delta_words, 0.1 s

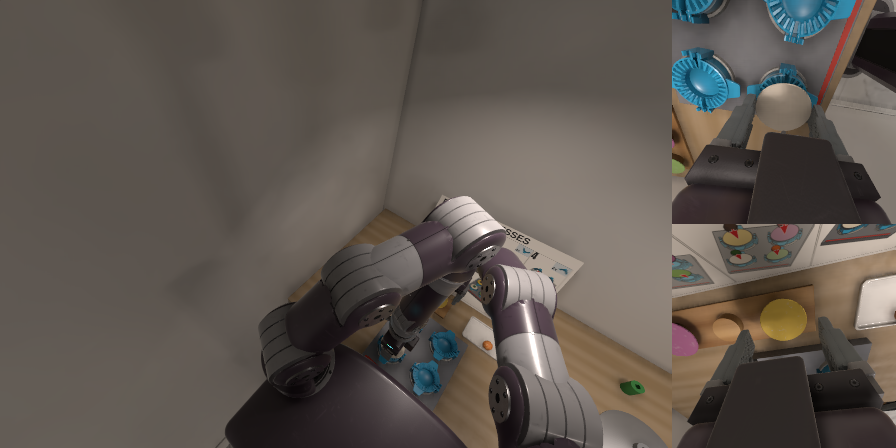R 352 806 400, 0 100 0, 75 0 -66, 84. L 164 792 230, 0 100 0, -67 0 -74, 69. Base. Camera 880, 0 76 65, 100 0 0

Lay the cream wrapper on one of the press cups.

R right 1 down 1 L right 1 down 15 away 1 close 3 B500500500
